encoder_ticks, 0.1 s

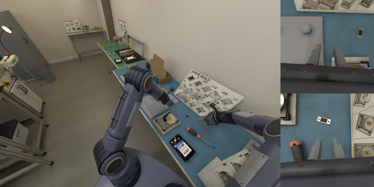R joints -2 48 -18 84 34 42 80, 594 -189 81, 24 44 -87, 90 -43 3, 26. L joints -21 50 -19 95 71 13 85, 618 59 99, 53 -36 -77, -57 -82 0, 30. Torso joints 580. Camera 45 39 736, 61 34 -71, 49 -87 0
2022,2590,1840,2999,2437,2526,2956,26,1810,2611,1829,3125,2858,2195,3015,30,580

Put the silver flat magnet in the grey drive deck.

2077,2588,1840,2957,2379,2627,2860,26,1767,2646,1850,3111,2857,2179,3027,30,580
